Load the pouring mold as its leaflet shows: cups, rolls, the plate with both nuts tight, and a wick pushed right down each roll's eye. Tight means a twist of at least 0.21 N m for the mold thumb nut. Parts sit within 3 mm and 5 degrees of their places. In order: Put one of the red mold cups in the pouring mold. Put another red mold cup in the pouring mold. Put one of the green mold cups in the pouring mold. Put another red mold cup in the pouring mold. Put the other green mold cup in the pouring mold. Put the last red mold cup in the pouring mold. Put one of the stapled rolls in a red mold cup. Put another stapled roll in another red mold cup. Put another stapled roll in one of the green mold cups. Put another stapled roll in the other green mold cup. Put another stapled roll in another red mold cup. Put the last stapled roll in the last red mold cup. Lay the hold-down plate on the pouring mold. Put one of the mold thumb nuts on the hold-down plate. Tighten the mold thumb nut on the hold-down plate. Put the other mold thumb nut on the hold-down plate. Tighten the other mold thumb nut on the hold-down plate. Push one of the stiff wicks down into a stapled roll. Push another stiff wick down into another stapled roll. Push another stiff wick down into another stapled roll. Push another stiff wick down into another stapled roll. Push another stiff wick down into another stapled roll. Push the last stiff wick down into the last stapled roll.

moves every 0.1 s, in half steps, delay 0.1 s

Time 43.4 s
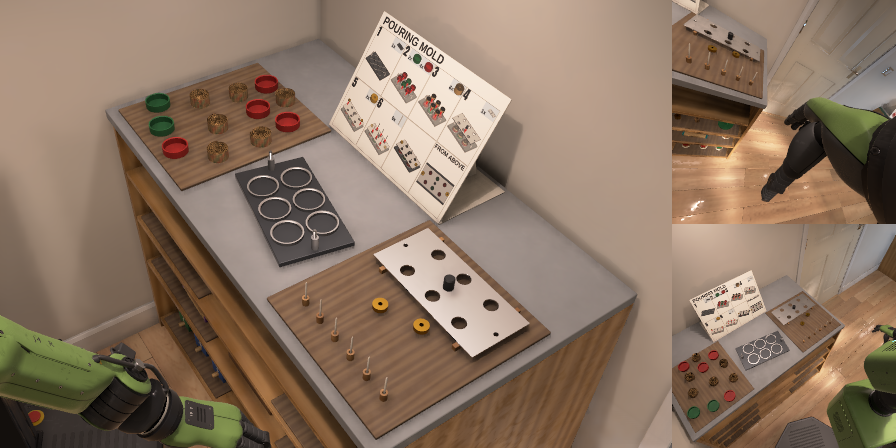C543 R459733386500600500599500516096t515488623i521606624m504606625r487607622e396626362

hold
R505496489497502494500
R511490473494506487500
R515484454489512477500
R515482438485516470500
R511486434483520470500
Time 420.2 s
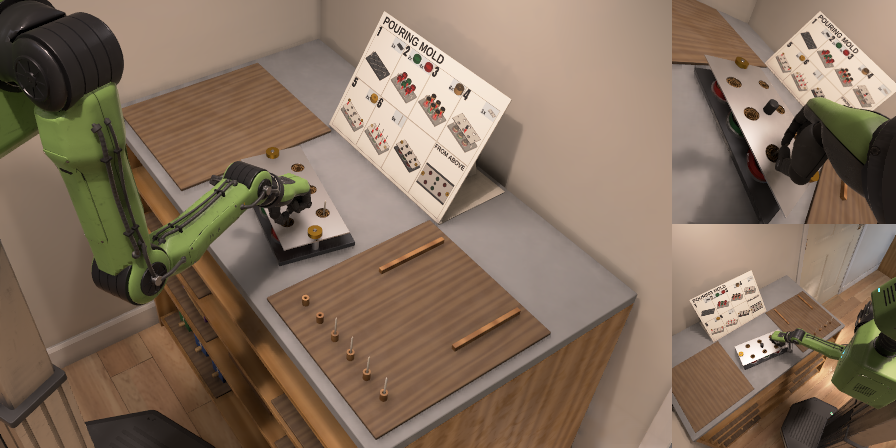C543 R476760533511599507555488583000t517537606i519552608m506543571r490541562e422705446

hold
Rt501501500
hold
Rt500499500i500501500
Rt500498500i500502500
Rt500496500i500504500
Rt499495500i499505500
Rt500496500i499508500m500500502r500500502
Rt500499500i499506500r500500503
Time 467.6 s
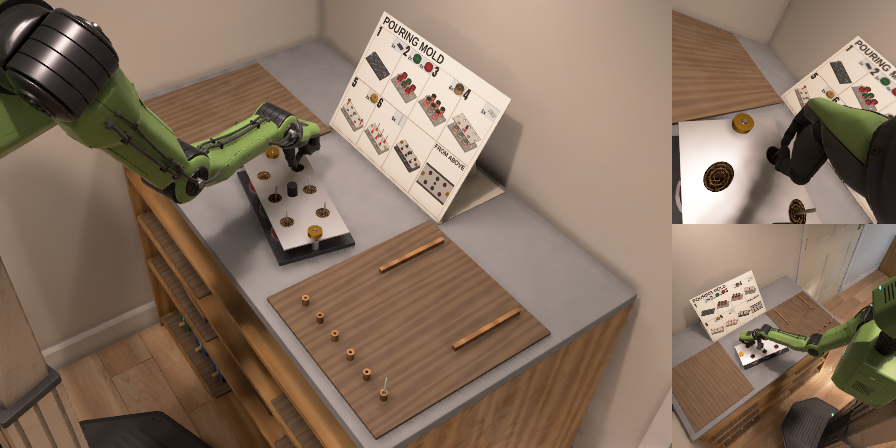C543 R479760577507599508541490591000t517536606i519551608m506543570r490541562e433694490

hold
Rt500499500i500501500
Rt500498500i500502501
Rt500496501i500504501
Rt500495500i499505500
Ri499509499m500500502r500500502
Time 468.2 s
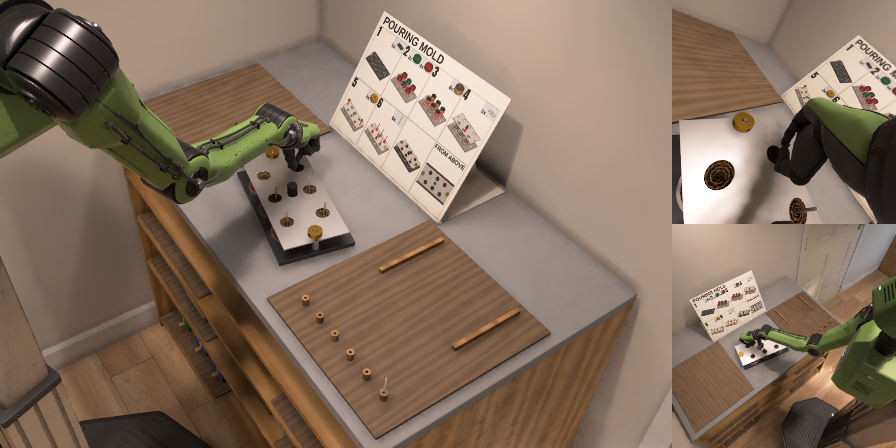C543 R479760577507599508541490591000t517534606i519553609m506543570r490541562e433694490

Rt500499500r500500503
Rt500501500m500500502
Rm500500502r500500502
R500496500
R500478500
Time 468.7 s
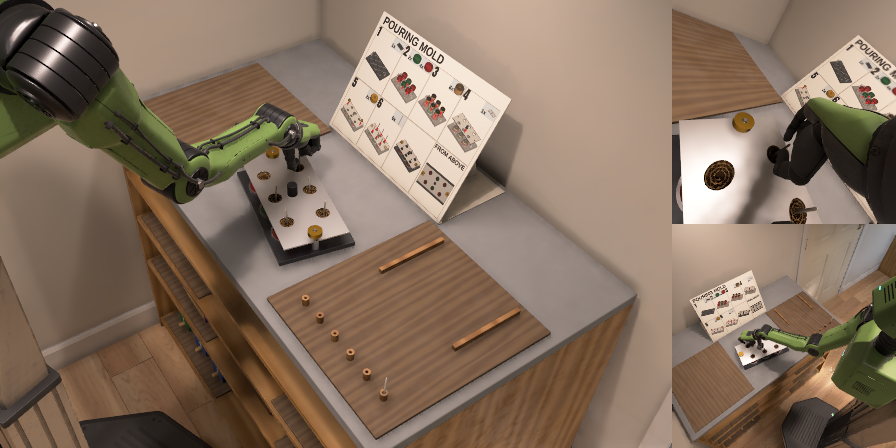C543 R479760577507599508541490591005t517532606i518562608m506543573r490541565e433694490

R500460498498500502500t500497500i499502500
R507448489491504509500
R515448474485508514500
R530466446489516509500i500501500
R537490419494522505500
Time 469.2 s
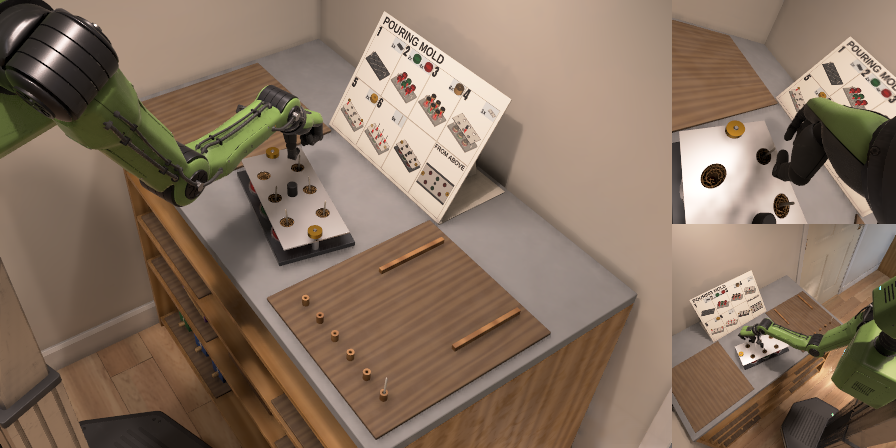C543 R481750574502600502544497590009t517529606i518564608m506543574r490541566e433694488

R542500403498526502500
R542500403500526500500
R542500405500528500500
R542502407500528500500
R544500405500528500500
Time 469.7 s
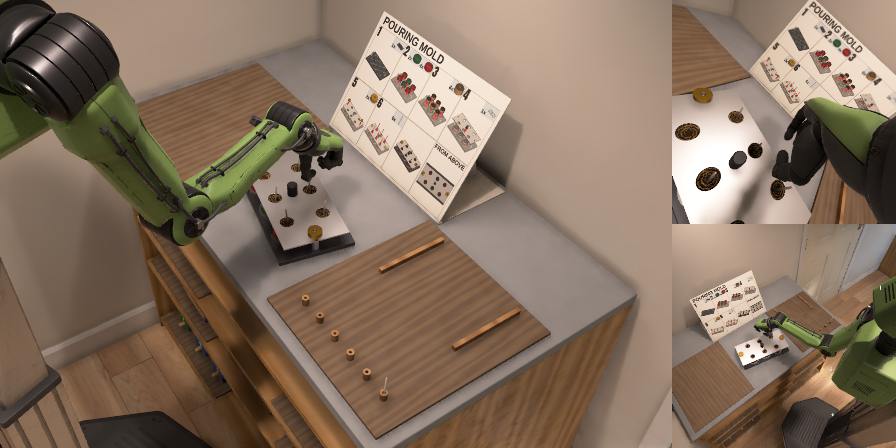C543 R491749551500600500564500577009t517529606i518564608m506543574r490541566e435701470

R544500405498530500500
R544500405500530500500
R544500405500530500500
R544500403498532500500
R544500405500534500500
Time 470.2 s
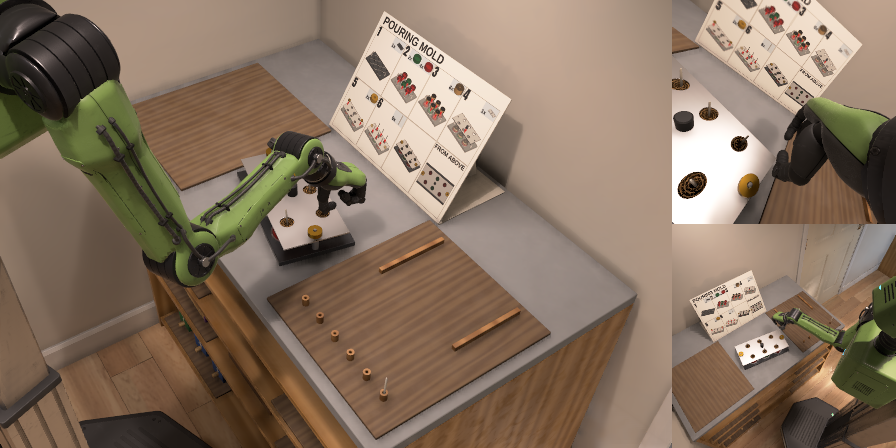C543 R502749525500600500582500557009t517529606i518564608m506543574r490541566e441702450

R544500405500534500500
R544500405498536500500
R544498405498538500500
R542498409500538500500
R534500424500534500500
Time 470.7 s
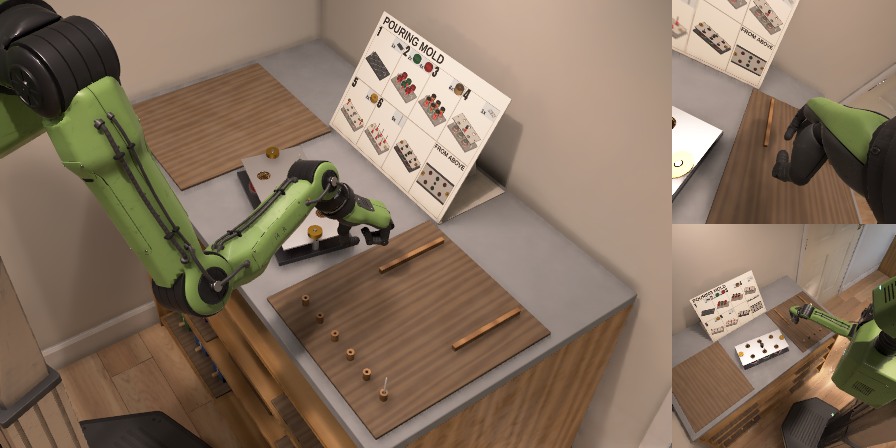C543 R514749500500600500596500527009t517529606i518564608m506543574r490541566e448697431

R526500443500528500500
R517498468500516500500
R507498487498506500500
hold
hold
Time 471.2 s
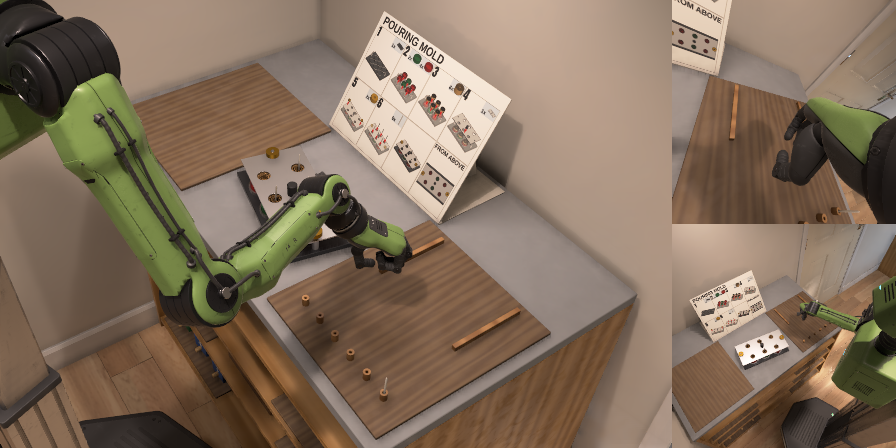C543 R519749487500600500600500506009t517529606i518564608m506543574r490541566e452693424

B500500499
B500500491
B500500475
B500500457
R500500496 B500500444
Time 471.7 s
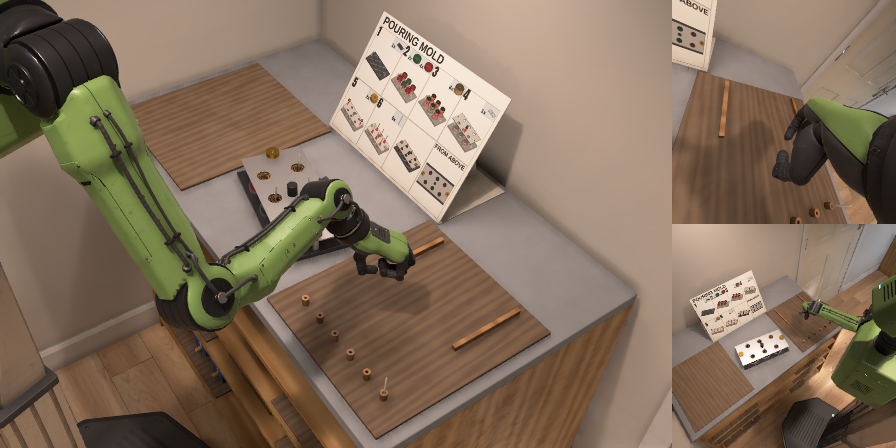C543 R521749481500600500600500502009t517529606i518564608m506543574r490541566e451693422

B500500436
B500500433
R498500500 B500500436
B500500444
B500500456
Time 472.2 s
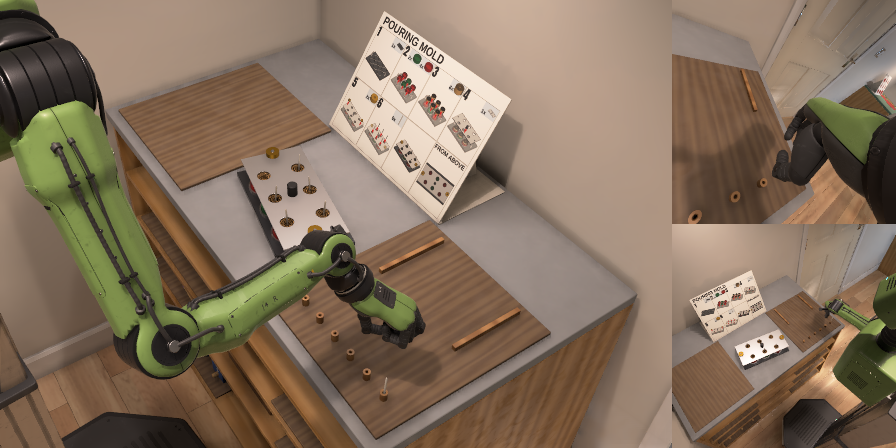C543 R521749445500600500598500479009t517529606i518564608m506543574r490541566e441693404

B500500473
R502498502
R502498504
hold
hold
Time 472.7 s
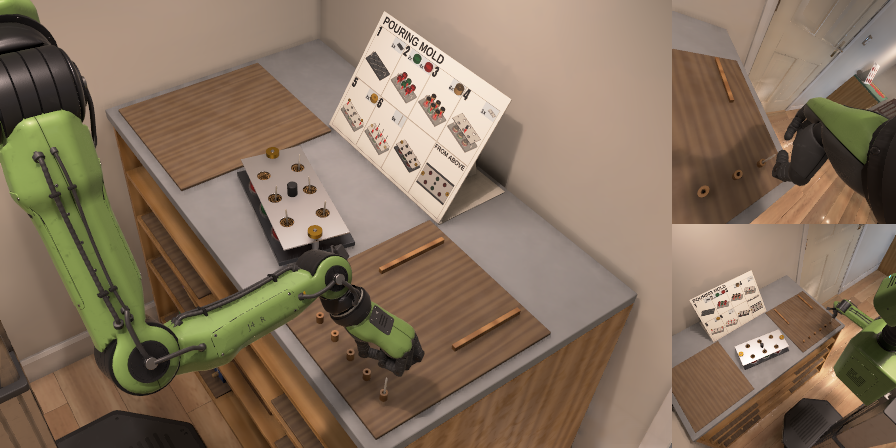C543 R520749435500600500596500472009t517529606i518564608m506543574r490541566e435693398

hold
hold
R501514492
R500528486
R500532482
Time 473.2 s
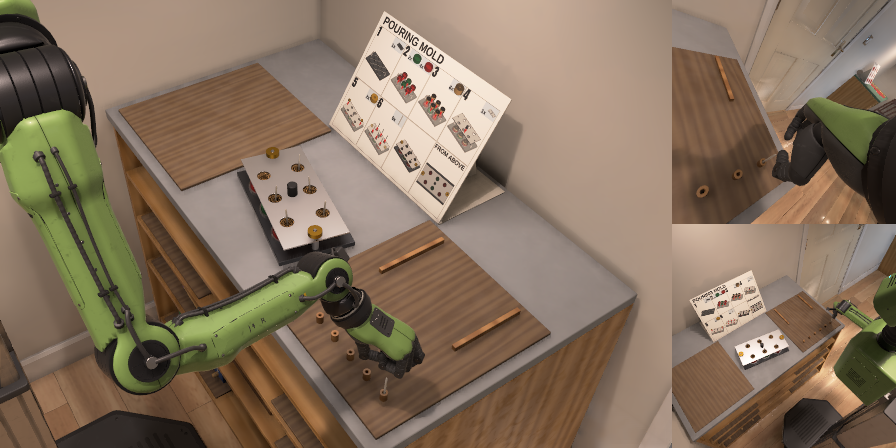C543 R520751434500600500596500472009t517529606i518564608m506543574r490541566e436693399

R500528484
R501516490
hold
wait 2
R500500500500498500500
hold
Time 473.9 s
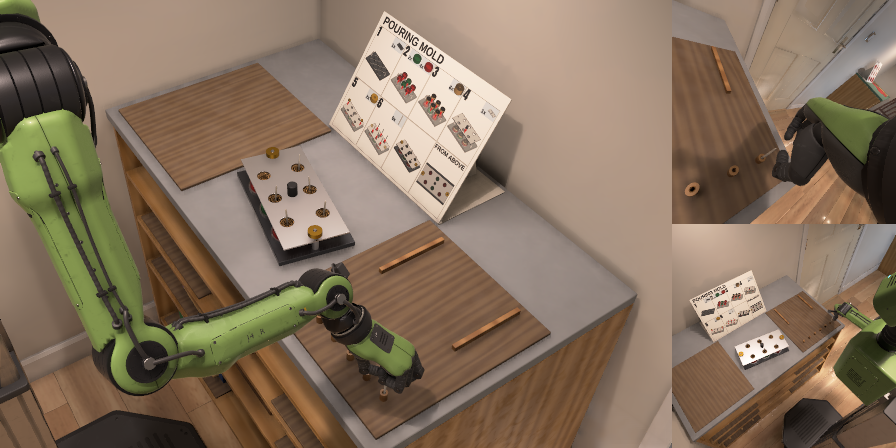C543 R520755432500600500596500472009t517529606i518564608m506543574r490541566e435693398

hold
hold
R501512506500494500500
R501524512500488500500
R501530510500488500500
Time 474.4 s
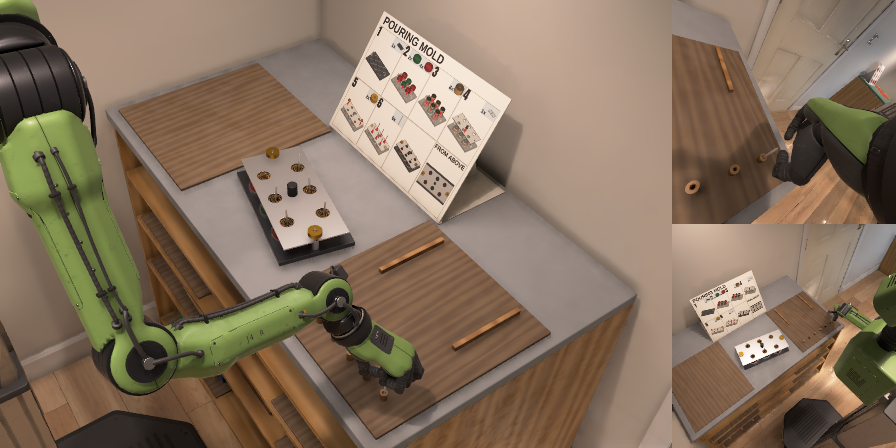C543 R520757432500600500597500476009t517529606i518564608m506543574r490541566e435694399

R500528504500492500500
R498518500
hold
hold
hold
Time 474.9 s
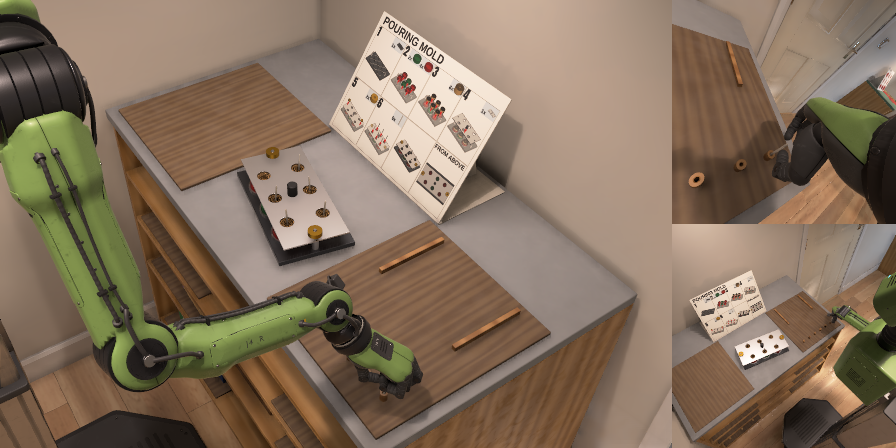C543 R520762433500600500598500481009t517529606i518564608m506543574r490541566e434695401

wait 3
R498500502500498498500
R499500506500496498500t500504500i500496500
Rt500505500i500495500
R498500502500500500500i500495500
Ri501495500
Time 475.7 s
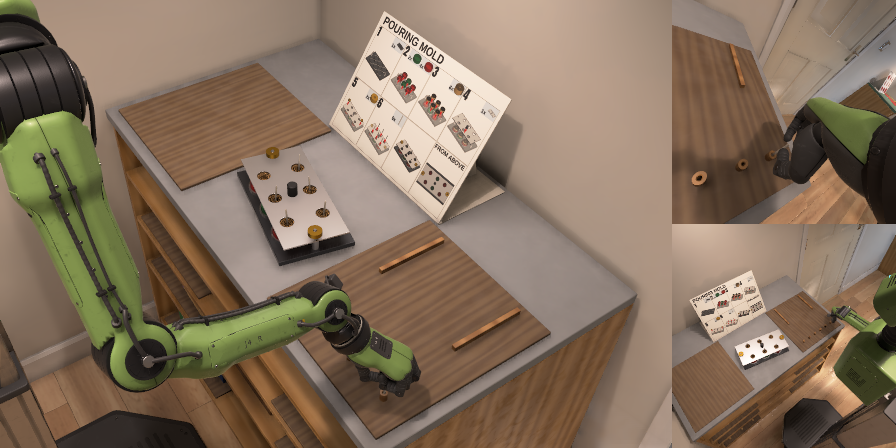C543 R520762434500600500599500483004t517533606i518561608m506543574r490541566e434695401

Ri501495500
Rt500501500i501495500
Rt500502500i500495500
Rt500503500i500495499
Rt500504500
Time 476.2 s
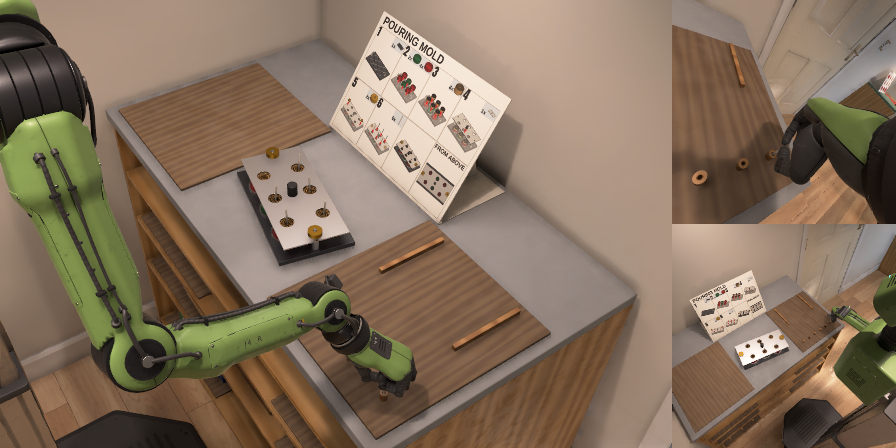C543 R520762434500600500598500483000t517535606i519554608m506543574r490541566e434695401

hold
Rt500504500
Rt500504500i500499500
Rt500504500
Rt500500499i500498499
